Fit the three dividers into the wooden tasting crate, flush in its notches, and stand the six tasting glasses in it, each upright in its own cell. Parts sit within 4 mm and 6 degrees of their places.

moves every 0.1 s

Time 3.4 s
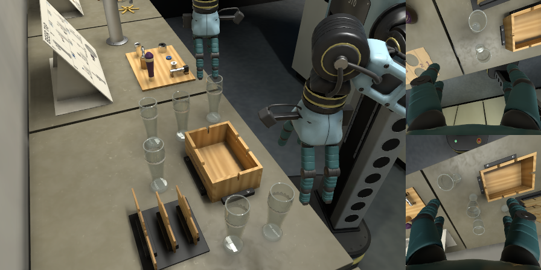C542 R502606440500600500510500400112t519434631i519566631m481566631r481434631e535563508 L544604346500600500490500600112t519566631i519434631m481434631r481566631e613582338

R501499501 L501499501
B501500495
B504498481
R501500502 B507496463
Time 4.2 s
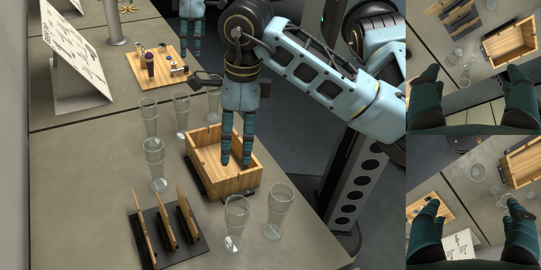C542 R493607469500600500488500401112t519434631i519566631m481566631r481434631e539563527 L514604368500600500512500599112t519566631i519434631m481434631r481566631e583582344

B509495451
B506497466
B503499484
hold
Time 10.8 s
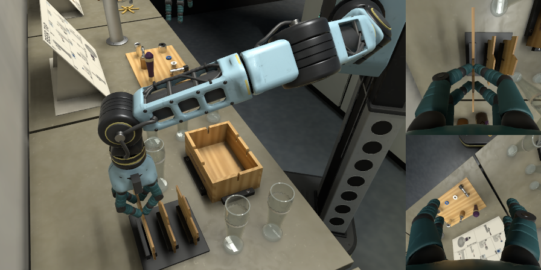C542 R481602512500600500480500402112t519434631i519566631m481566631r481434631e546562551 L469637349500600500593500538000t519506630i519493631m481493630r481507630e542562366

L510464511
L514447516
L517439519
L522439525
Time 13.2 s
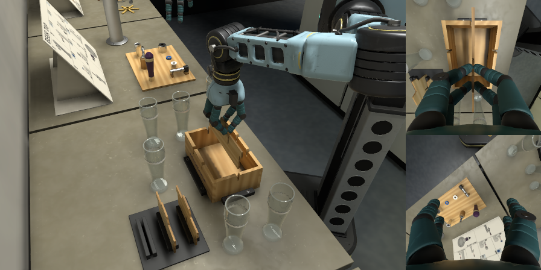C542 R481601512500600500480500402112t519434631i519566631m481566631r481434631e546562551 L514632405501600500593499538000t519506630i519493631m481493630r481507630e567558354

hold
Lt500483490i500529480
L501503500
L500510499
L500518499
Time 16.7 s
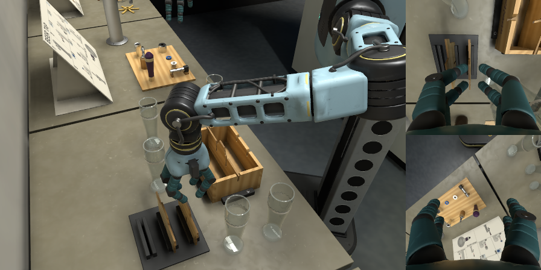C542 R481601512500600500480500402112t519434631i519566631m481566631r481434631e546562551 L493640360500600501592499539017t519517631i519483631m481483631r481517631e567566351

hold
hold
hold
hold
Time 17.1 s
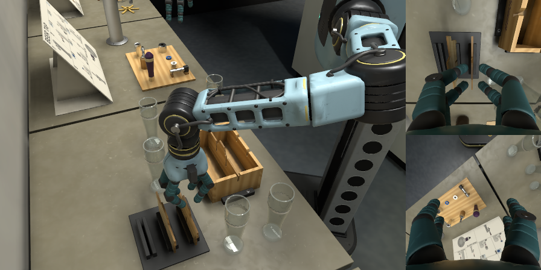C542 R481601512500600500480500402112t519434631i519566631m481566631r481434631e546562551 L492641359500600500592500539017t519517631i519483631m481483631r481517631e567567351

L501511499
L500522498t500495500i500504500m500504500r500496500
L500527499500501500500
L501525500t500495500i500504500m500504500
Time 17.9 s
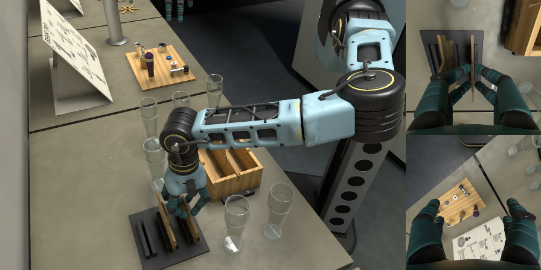C542 R481601512500600500480500402112t519434631i519566631m481566631r481434631e546562551 L492651358500600500593500538002t519507631i519490631m481490631r481510631e566575351

Lt500500499i500499500m500504500r500496500
Lt500501499m500499500r500496500
Lt500498499i500502499m500501499r500501500
Lt500490496i500514494m500513494r500489494
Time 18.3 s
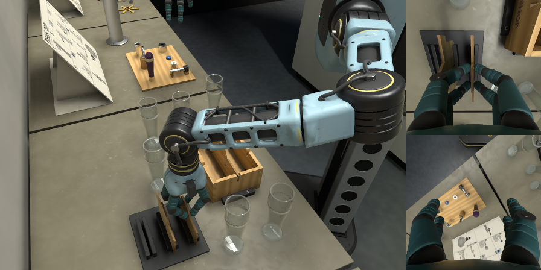C542 R481602512500600500480500402112t519434631i519566631m481566631r481434631e546562551 L492651358500600500593500538002t519507631i519489631m481490631r481508631e566576351

L502492501t500483492i500525487m500524487r500478487
L502480500t500479488i500530481m500530481r500472481
L502467500i500529482m500529482r500473483
L502456500
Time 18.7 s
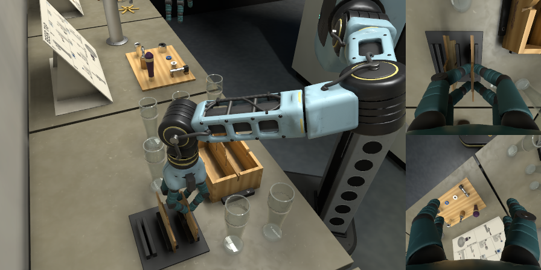C542 R481601512500600500480500402112t519434631i519566631m481566631r481434631e546562551 L492645358500600500593500538000t519505630i519491630m481492630r481506629e566572351

L503458501
L503471501
hold
hold
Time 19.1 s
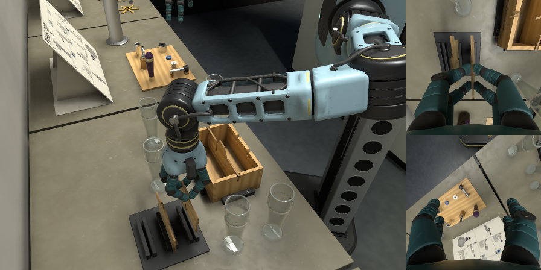C542 R481601512500600500480500402112t519434631i519566631m481566631r481434631e546562551 L492636358500600500593500538000t519505630i519491630m481492630r481506629e567565352

hold
hold
L505494506500506500500
L509489512500513500500
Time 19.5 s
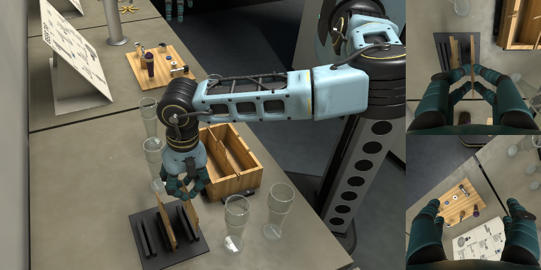C542 R481602512500600500480500402112t519434631i519566631m481566631r481434631e546562551 L492635359500600500594500535000t519505630i519491630m481492630r481506629e567565352

L513484517500519500500
L515482521500523500500
L516482522500524500500
L516483522500525500500
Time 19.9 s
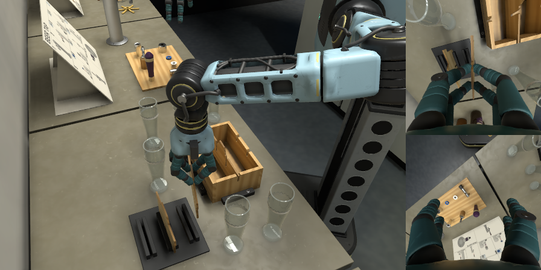C542 R481601512500600500480500402112t519434631i519566631m481566631r481434631e546562551 L496630365500600500599500511000t519505630i519491630m481492630r481506629e570559352

L516485522501525500500
L516487522501526500500
L516488522501526500500
L515489523500526500500
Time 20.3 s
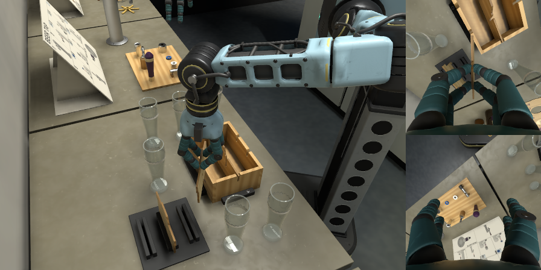C542 R481601512500600500480500402112t519434631i519566631m481566631r481434631e546562551 L501626372499600500598501481000t519505630i519491630m481492630r481506629e574555353

L515490523500525500500i500530481r500475484
L516491523500525500500
L516493522501525500500
L516494522501525499500
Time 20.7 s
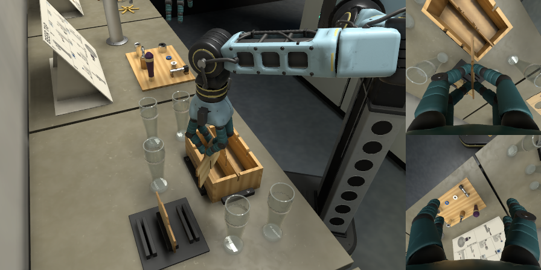C542 R481602512500600500480500402112t519434631i519566631m481566631r481434631e546562551 L505623380499600500589501454000t519505630i519491630m481492630r481506629e576553353

L515496522500525499500e501498501
L515497522500526500500
L515498523500526500500
L516498523501525500500
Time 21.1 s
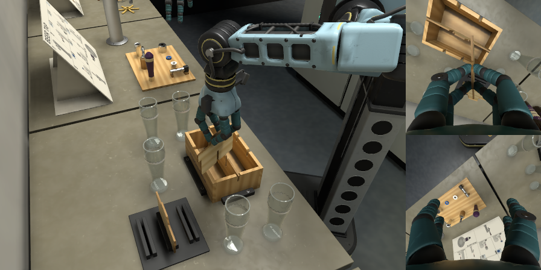C542 R481602512500600500480500402112t519434631i519566631m481566631r481434631e546562551 L510623387499600500572501431000t519505630i519491630m481492630r481506629e577552353

L516498522501525500500
L516499522501525500500
L515501522500525500500
L515505522500524500500
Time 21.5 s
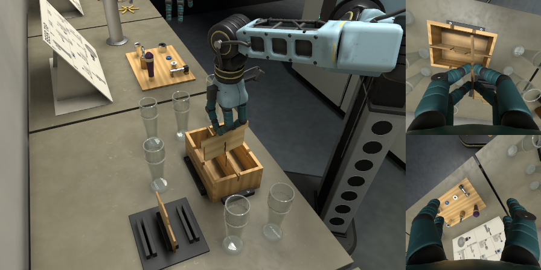C542 R481601512500600500480500402112t519434631i519566631m481566631r481434631e546562551 L514623394500600501550501413000t519505630i519491630m481492630r481506629e578553353

L512515517500519500500
L508523512500513500500
L505521506500507500500
hold
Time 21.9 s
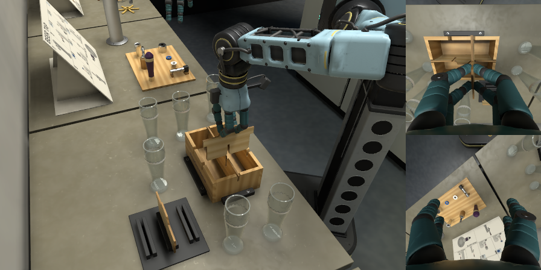C542 R481602512500600500480500402112t519434631i519566631m481566631r481434631e546562551 L516629398500600500537501407000t519505630i519491630m481492630r481506629e576556352

hold
hold
Li500530480r500475485
hold
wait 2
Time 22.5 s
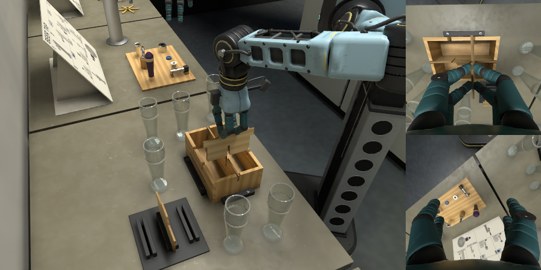C542 R481601512500600500480500402112t519434631i519566631m481566631r481434631e546562551 L516630398500600501536501407000t519505630i519491630m481492630r481506630e576556352

L501500500
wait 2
L500502500500501500500
L499506500
L499510500
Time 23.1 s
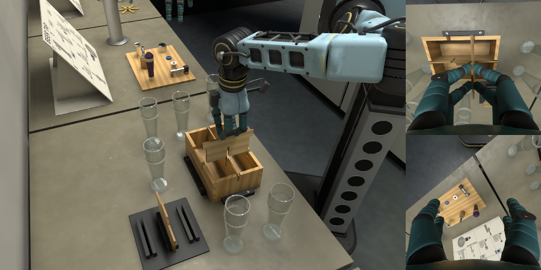C542 R481601512500600500480500402112t519434631i519566631m481566631r481434631e546562551 L516631397500600501536501407000t519505630i519491630m481492630r481506630e575556352

L500514500
L502519501
L502523500
L502524501
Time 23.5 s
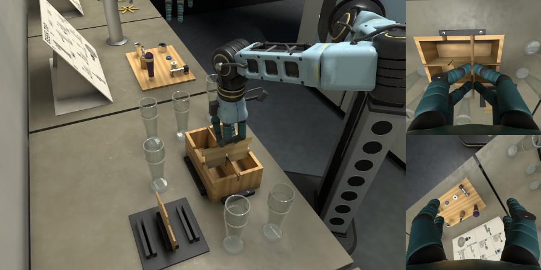C542 R481601512500600500480500402112t519434631i519566631m481566631r481434631e546562551 L516638397500600501536501407000t519505630i519491630m481492630r481506630e574559352

L501523500
L501522501
L501521501
L502519501
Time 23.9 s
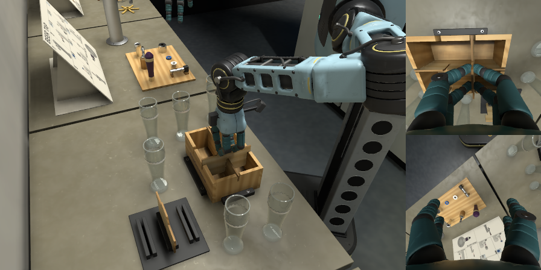C542 R481601512500600500480500402112t519434631i519566631m481566631r481434631e546562551 L516645397500600501535501406000t519505630i519491630m481492630r481506630e571562351

L502517500
L502511500
Lt500480488r500476486
hold
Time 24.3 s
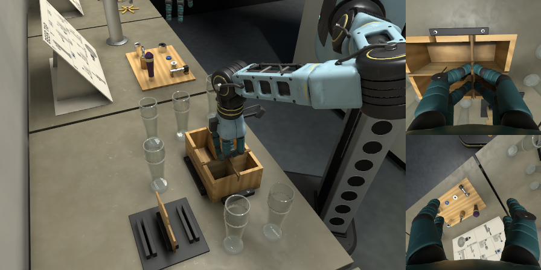C542 R481601512500600500480500402112t519434631i519566631m481566631r481434631e546562551 L516649397500600501535501406000t519505630i519491630m481492630r481506630e570564351

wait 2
Lt500490495i500517492m500515493r500487494
L501500501t500500501i500501500m500500501r500501500
L501499501t500502500i500498500m500498500r500502500
L501495501t500504500i500496500m500496500r500504500
L501480500t500509499i500492499m500492499r500508500
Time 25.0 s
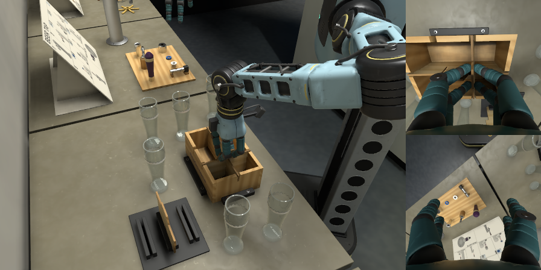C542 R481602512500600500480500402112t519434631i519566631m481566631r481434631e546562551 L516649397500600501535501407003t519508631i519489631m481490631r481509630e570565351

L500464499t500510500i500492500m500492500r500509501
L496465494500493500500t500507501i500496500m500495500r500506501
L491478487500486500500
L486490481500479500500
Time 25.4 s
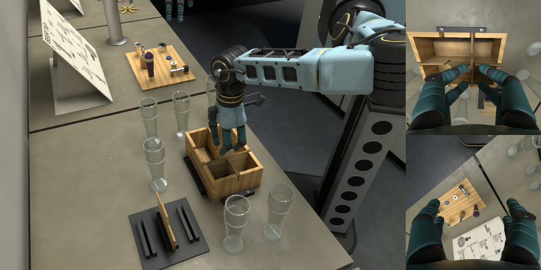C542 R481601512500600500480500402112t519434631i519566631m481566631r481434631e546562551 L515639396500600501541501409019t519517631i519482631m481483631r481517631e573559352

L482496478500477500500
L482498477500475500500
L482498478500475500500
L483498478500475500500
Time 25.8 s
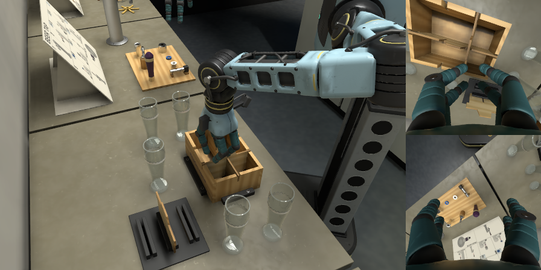C542 R481602512500600500480500402112t519434631i519566631m481566631r481434631e546562551 L508638388500600501564501423019t519517631i519483631m481483631r481517631e573560351

L482497478499476500500
L482498478499476500500
L482498477499476500500
L482498477500475500500
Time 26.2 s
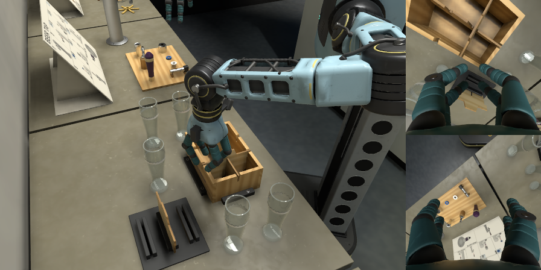C542 R481601512500600500480500402112t519434631i519566631m481566631r481434631e546562551 L502638381500600501582500443019t519517631i519483631m481483631r481517631e571563351

L483498477500475500500
L483498478499475501500
L483498478499476501500
L482498478499476501500
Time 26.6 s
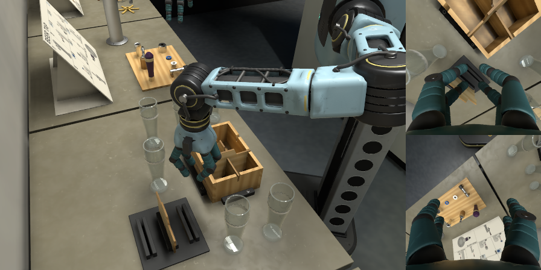C542 R481601512500600500480500402112t519434631i519566631m481566631r481434631e546562551 L496637373500600501595500469019t519517631i519483631m481483631r481517631e569568351

L482498478499476500500
L482498477499476500500
L483498477499475500500
L483498477499475500500
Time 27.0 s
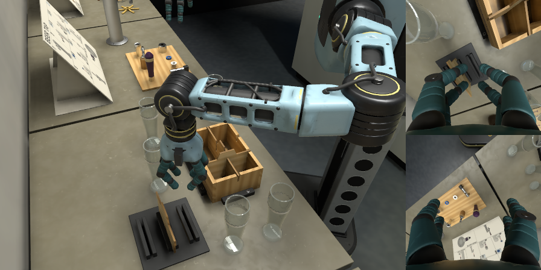C542 R481601512500600500480500402112t519434631i519566631m481566631r481434631e546562551 L490637365500600501600500496019t519517631i519483631m481483631r481517631e565578351

L483498478499475500500
L483499479499476500500
L483501480499476500500
L485509482499479501500
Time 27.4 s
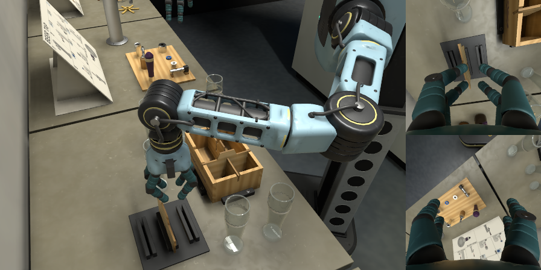C542 R481601512500600500480500402112t519434631i519566631m481566631r481434631e546562551 L484637357501600501597499523019t519517631i519483631m481483631r481517631e560589354

L488516486499483501500
L494515491
hold
hold
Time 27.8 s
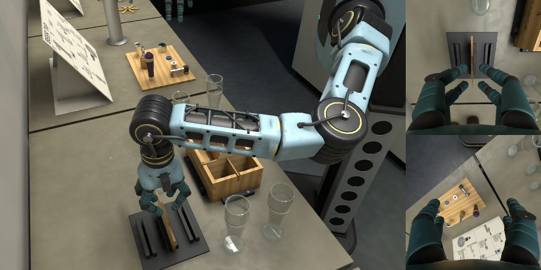C542 R481602512500600500480500402112t519434631i519566631m481566631r481434631e546562551 L481641353500600501593499538019t519517631i519483631m481483631r481517631e557593356

L501500501499500500500
L501499501499500500500
hold
hold
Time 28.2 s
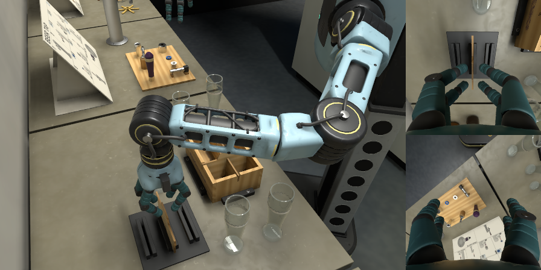C542 R481601512500600500480500402112t519434631i519566631m481566631r481434631e546562551 L481641353500600500593499538019t519517631i519483631m481483631r481517631e557594356

L501509501
L501519501t500494500i500504500m500504500r500495500
L501525501
L501524500t500494500i500504500m500504500r500495500
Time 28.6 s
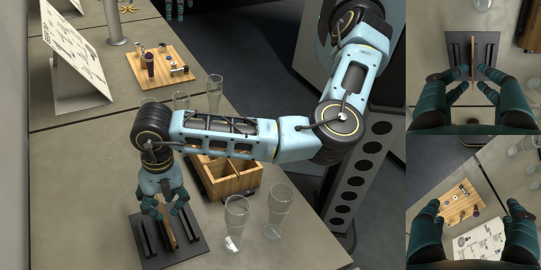C542 R481601512500600500480500402112t519434631i519566631m481566631r481434631e546562551 L480646353501600500593499538012t519513631i519485631m481485631r481514631e557595357

L501517500t500494500i500504500m500504500r500495500
Lt500494500i500504500m500504500r500495500
Lt500494500i500504500m500504500r500495500
L502500501i500504500m500505500r500495500
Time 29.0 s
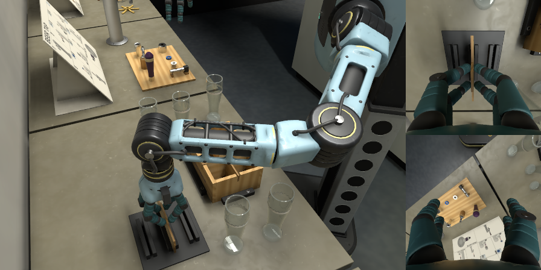C542 R481601512500600500480500402112t519434631i519566631m481566631r481434631e546562551 L480651353500600500593499538002t519507632i519489631m481489631r481508631e557597357

Lt500498499i500501500m500501500r500499500
L502500501500499500500t500491495i500512494m500512494r500489494
Lt500484490i500523487m500523487r500478486
Lt500479487i500530481m500530481r500471481
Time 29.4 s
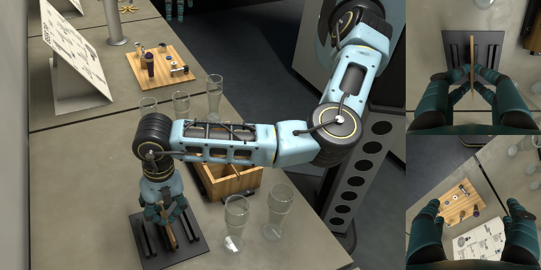C542 R481602512500600500480500402112t519434631i519566631m481566631r481434631e546562551 L480651353500600500592499538000t519505631i519490630m481491631r481506630e557597357

Lt500480488m500529482r500473482
L501492501t500481489
L501480501r500474483
L501467501
